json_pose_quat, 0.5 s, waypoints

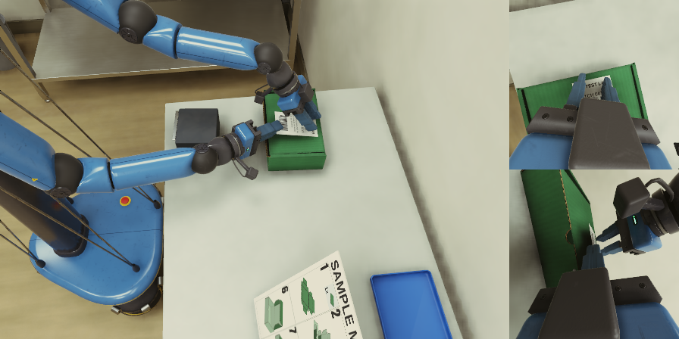R 686 -39 969, 88 46 -13, 15 -1 99, 0. L 785 -29 973, 55 -26 -80, -42 -91 1, 32. Base. Camera 566 -681 1827, 5 51 -86, 100 -9 0
{"right": {"position": [0.686, -0.039, 0.969], "rotation": [0.318, 0.414, 0.627, 0.578], "gripper": 0.000}, "left": {"position": [0.785, -0.029, 0.973], "rotation": [0.071, 0.926, -0.203, 0.311], "gripper": 0.032}, "base": [0.000, 0.000, 0.000]}

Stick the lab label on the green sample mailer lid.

{"right": {"position": [0.686, -0.039, 0.971], "rotation": [0.318, 0.414, 0.626, 0.579], "gripper": 0.009}, "left": {"position": [0.784, -0.029, 0.971], "rotation": [0.070, 0.926, -0.203, 0.309]}}
